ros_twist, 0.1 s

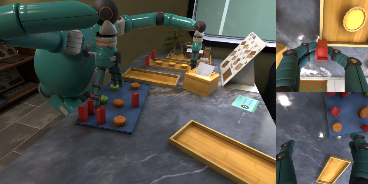R 382 -419 187, 0 0 -100, 0 100 0, 126, tips 0 -75 146, 12 74 147, -12 74 147. L 603 362 66, 2 -1 -100, 3 100 -1, 19, tips 0 19 145, 12 -18 146, -12 -18 147. Base. Camera 644 -911 472, -28 84 -46, 94 33 4

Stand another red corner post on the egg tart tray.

right_twist: {linear: {x: 0.000, y: 0.000, z: 0.000}, angular: {x: 0.00, y: 0.00, z: 0.00}}
right_gripper: {position: 0.126}
right_thumb: {thumb_x: 0.000, thumb_y: 0.000, thumb_z: 0.000}
right_index: {index_x: 0.000, index_y: 0.000, index_z: 0.000}
right_middle: {middle_x: 0.000, middle_y: 0.000, middle_z: 0.000}
left_twist: {linear: {x: 0.000, y: 0.000, z: 0.000}, angular: {x: 0.00, y: 0.00, z: 0.00}}
left_gripper: {position: 0.005}
left_thumb: {thumb_x: 0.000, thumb_y: 0.054, thumb_z: 0.025}
left_index: {index_x: 0.000, index_y: -0.044, index_z: 0.015}
left_middle: {middle_x: 0.000, middle_y: -0.054, middle_z: 0.021}
cmd_vel: {linear: {x: 0.000, y: 0.000}, angular: {z: 0.00}}
